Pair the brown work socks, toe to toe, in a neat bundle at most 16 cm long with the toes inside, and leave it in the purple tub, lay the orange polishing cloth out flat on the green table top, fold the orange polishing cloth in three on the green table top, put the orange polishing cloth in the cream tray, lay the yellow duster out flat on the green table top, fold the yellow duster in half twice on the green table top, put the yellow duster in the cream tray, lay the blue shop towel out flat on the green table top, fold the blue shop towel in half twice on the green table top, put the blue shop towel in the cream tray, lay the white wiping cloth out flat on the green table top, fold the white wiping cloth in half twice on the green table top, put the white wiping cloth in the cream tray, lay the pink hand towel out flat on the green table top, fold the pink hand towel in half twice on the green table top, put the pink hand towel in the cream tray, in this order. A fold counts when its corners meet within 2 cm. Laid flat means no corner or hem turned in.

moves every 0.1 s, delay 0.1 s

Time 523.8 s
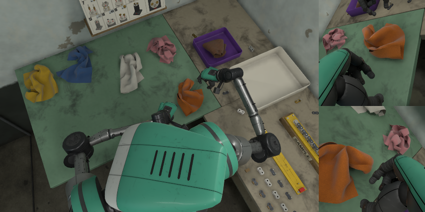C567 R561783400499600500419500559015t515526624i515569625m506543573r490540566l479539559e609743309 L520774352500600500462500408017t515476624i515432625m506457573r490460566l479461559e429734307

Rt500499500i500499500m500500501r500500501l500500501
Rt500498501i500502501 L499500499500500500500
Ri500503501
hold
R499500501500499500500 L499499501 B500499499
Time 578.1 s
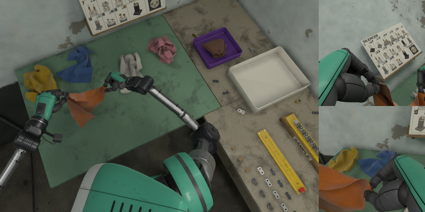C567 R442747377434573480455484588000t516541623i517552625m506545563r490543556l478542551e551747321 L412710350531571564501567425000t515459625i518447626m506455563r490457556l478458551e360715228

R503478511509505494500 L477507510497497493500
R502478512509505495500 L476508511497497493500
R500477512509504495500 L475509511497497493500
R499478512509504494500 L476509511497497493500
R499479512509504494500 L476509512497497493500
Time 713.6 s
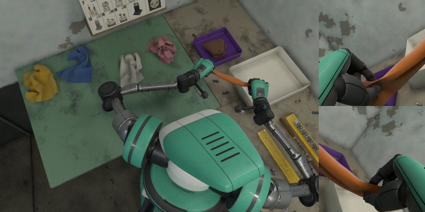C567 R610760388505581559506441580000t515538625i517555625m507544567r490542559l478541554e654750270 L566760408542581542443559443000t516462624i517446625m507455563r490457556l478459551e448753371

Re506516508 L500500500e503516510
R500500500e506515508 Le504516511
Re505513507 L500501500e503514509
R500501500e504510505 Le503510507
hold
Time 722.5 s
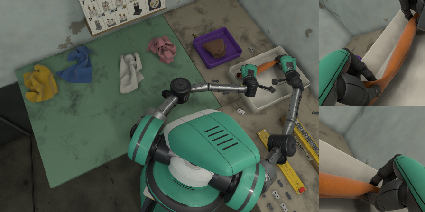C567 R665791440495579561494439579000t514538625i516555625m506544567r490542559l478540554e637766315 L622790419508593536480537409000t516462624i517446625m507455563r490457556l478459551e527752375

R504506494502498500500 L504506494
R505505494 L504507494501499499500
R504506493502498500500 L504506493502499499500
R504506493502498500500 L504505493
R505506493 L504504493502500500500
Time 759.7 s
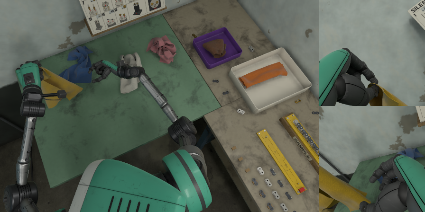C567 R424752394416534458455500589024t515520625i515574625m506544574r490540566l479539559e527748327 L384707379479571568521571432000t513460623i517446624m507455563r490457556l478458551e378735260

hold
hold
hold
hold
hold
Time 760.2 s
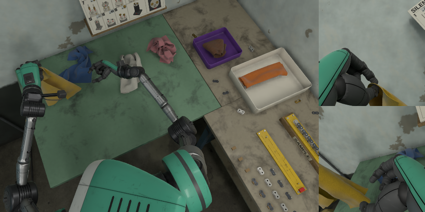C567 R424752394416534458455500589024t515520625i515574625m506544574r490540566l479539559e527748327 L384707379479571568521571432000t513460623i517446624m507455563r490457556l478458551e378735260

hold
hold
hold
hold
hold
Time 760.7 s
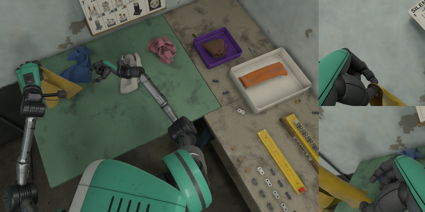C567 R424752394416534458455500589024t515520625i515574625m506544574r490540566l479539559e527748327 L384707379479571568521571432000t513460623i517446624m507455563r490457556l478458551e378735260

hold
hold
hold
hold
hold
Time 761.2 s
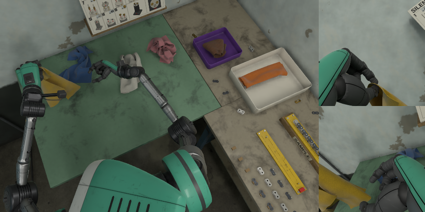C567 R424752394416534458455500589024t515520625i515574625m506544574r490540566l479539559e527748327 L384707379479571568521571432000t513460623i517446624m507455563r490457556l478458551e378735260

hold
hold
hold
hold
hold
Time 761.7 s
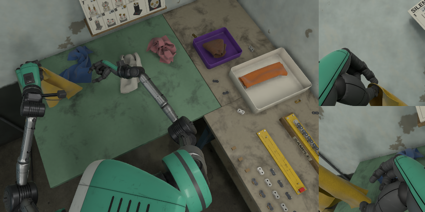C567 R424752394416534458455500589024t515520625i515574625m506544574r490540566l479539559e527748327 L384707379479571568521571432000t513460623i517446624m507455563r490457556l478458551e378735260

hold
hold
hold
hold
hold
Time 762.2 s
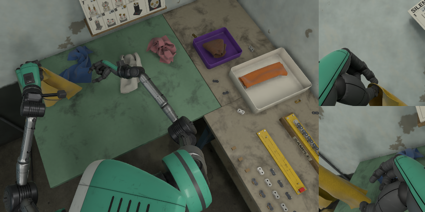C567 R424752394416534458455500589024t515520625i515574625m506544574r490540566l479539559e527748327 L384707379479571568521571432000t513460623i517446624m507455563r490457556l478458551e378735260

hold
hold
hold
hold
hold
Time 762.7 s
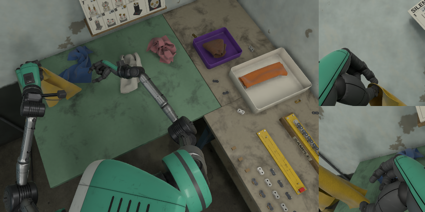C567 R424752394416534458455500589024t515520625i515574625m506544574r490540566l479539559e527748327 L384707379479571568521571432000t513460623i517446624m507455563r490457556l478458551e378735260

hold
hold
hold
hold
hold
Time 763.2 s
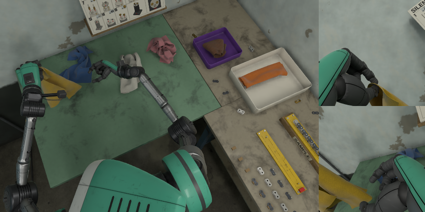C567 R424752394416534458455500589024t515520625i515574625m506544574r490540566l479539559e527748327 L384707379479571568521571432000t513460623i517446624m507455563r490457556l478458551e378735260

hold
hold
hold
hold
hold
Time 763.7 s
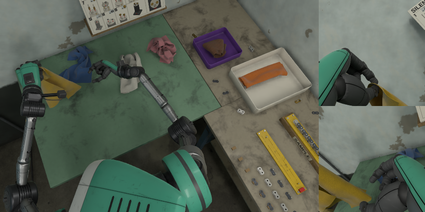C567 R424752394416534458455500589024t515520625i515574625m506544574r490540566l479539559e527748327 L384707379479571568521571432000t513460623i517446624m507455563r490457556l478458551e378735260

hold
hold
hold
hold
hold
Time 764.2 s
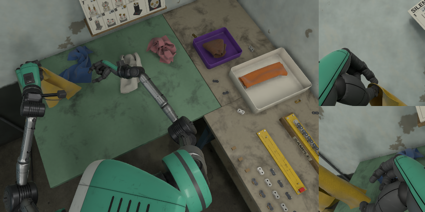C567 R424752394416534458455500589024t515520625i515574625m506544574r490540566l479539559e527748327 L384707379479571568521571432000t513460623i517446624m507455563r490457556l478458551e378735260

hold
hold
hold
hold
hold
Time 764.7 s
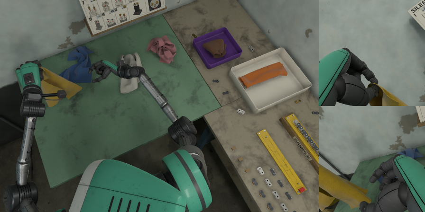C567 R424752394416534458455500589024t515520625i515574625m506544574r490540566l479539559e527748327 L384707379479571568521571432000t513460623i517446624m507455563r490457556l478458551e378735260

hold
hold
hold
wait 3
R500497499499501500500t500501500
R499484492496503500500
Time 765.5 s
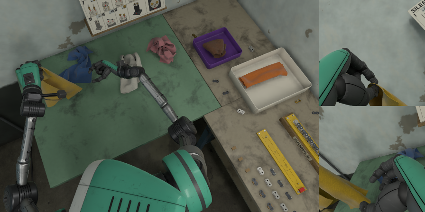C567 R424752394416534458455500589024t515520625i515574625m506544574r490540566l479539559e527748327 L384707379479571568521571432000t513460623i517446624m507455563r490457556l478458551e378735260

R497470484493506501500t500502500i499498500
R495461480491508502500t500505499i500496499
R494462480490508502500t500502500i500499500
R493465482489508502500t500504500i500497500e501501500
R492469484489507501500t501510498i501491499m500500498r500501498l500500498
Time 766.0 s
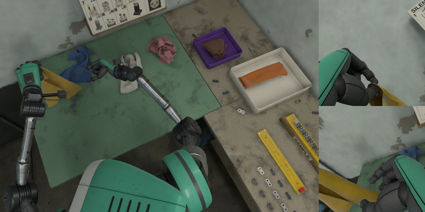C567 R422736386411527464465511593020t515523624i515572625m506544574r490540566l479539559e533748326 L384707378479571568521571432000t513460623i517446624m507455563r490457556l478458551e378735260

R490474487489508502500t500501500i499500500m500500501r500500501l500500501
R489477490490508502500t500506499i500494499m500500499r500500499l500500499
R488482491491506502500t499496501i499502501m500500502r500500501l500500501
R487484491494504501500i500502501m500500501
R486486493495503501500i500502501
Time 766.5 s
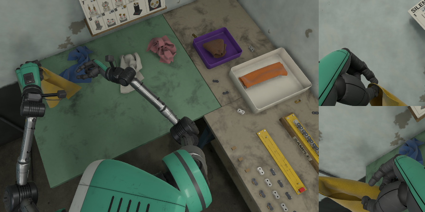C567 R417724381406519471477527593012t515528624i515567625m506544574r490540565l478539559e528749327 L384707379479571568521571432000t513460623i517446624m507455563r490457556l478458551e378735260

R485487493495503501500
R485489495495504501500
R484490495495504501500
R484491496495504501500t501500500
R483493497495503501500t501501500i500499500
